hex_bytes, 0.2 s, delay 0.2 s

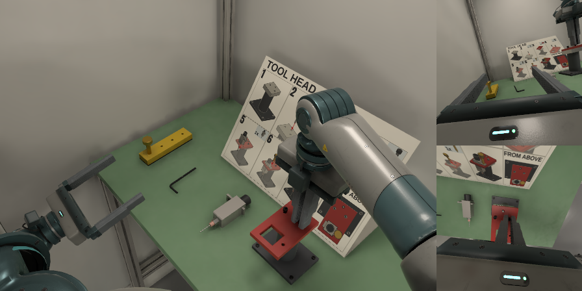R 162 634 465, 0 100 -1, 64 -1 -77, 8. L -220 689 619, 78 -23 58, 61 10 -79, 128. Base. Camera 788, 0 69 73, 100 0 0

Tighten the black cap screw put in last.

80080180080C7FDD52FFF800800800800800800000800800800
